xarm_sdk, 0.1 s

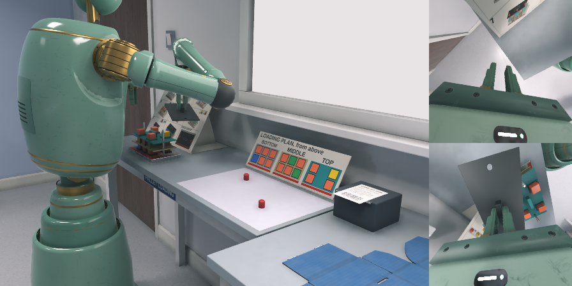R 397 -57 198, 2 14 -99, -94 34 3, 11. L 403 400 156, 1 0 -100, -77 -64 -1, 20. Base. Camera -352 -1349 441, 55 79 -25, 82 -57 0
right.set_servo_cartesian([396.7, -57.3, 197.8, 178.3, 8.1, -109.9])
right.set_gripper_position(86)
left.set_servo_cartesian([402.6, 400.5, 156.1, -179.6, -0.5, -49.9])
left.set_gripper_position(156)
base.move(0.0, 0.0, 0.0)

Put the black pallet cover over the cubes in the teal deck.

right.set_servo_cartesian([397.3, -14.6, 200.3, 177.7, 5.4, -101.6])
right.set_gripper_position(0)
left.set_servo_cartesian([402.5, 400.6, 156.0, -179.6, -0.5, -50.0])
base.move(0.1, 0.0, 0.0)
